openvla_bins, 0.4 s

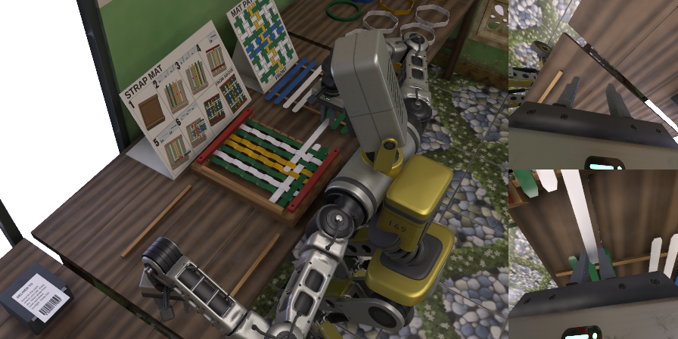R 231 -157 1659, 0 65 76, -83 -43 37, 18. L -180 306 1187, 0 65 76, -99 -8 7, 50. Base. Camera 1206, 0 -65 -76

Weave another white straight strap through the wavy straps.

123 133 124 128 128 128 32 128 128 128 128 128 128 115 128 128 128
